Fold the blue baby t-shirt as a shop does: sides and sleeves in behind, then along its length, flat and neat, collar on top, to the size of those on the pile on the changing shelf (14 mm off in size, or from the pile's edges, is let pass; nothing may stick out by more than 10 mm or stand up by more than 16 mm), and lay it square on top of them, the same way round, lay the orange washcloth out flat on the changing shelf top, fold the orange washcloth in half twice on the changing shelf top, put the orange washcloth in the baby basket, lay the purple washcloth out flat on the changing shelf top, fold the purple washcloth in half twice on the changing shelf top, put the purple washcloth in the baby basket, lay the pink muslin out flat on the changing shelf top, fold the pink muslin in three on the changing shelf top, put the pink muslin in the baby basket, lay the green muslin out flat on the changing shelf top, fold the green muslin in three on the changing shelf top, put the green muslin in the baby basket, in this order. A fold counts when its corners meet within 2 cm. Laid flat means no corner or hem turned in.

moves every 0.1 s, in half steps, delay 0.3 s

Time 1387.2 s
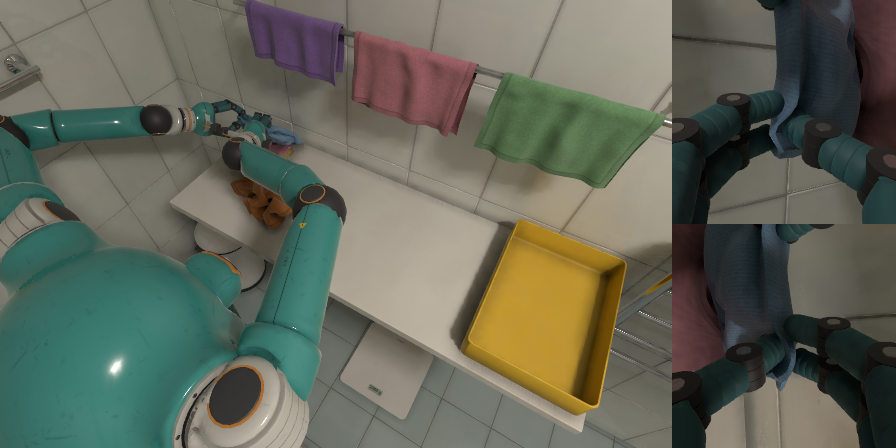C552 R449667462507541591523411539000t500493643i512508646m488509646e492627354 L430668472570544557477589460000t500507643i512492645m488490646e325624403

R491516482491500505500 L489514483491500505500
R489516483491500505500 L490516485491500505500
R490518485492500506500 L490518485492500506500
R492518486492500506500 L490516485494500505500
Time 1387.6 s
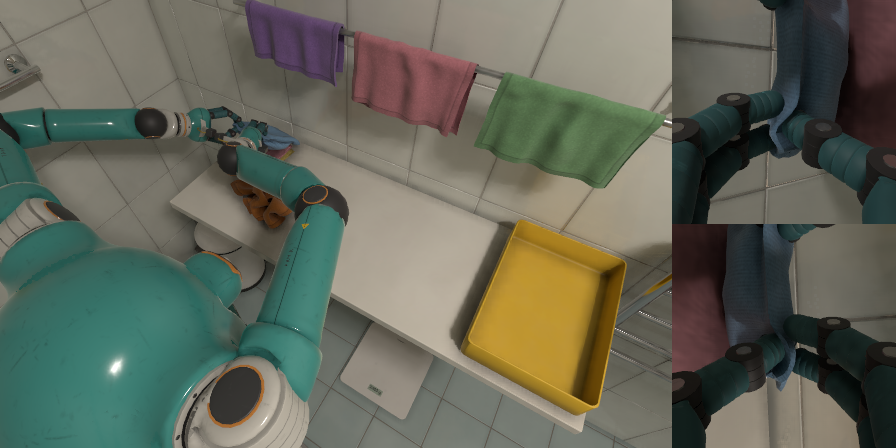C552 R446670458506546589525413543000t500493643i512508646m488509646e493627354 L427671469568549554474586455000t500507643i512492645m488490646e324621402

R493518485494500505500 L492518486492500503500
R492518486492500503500 L493518488492500503500
R493522488492500503500 L493518488494500505500
R494520489494500505500 L491518489494500505500
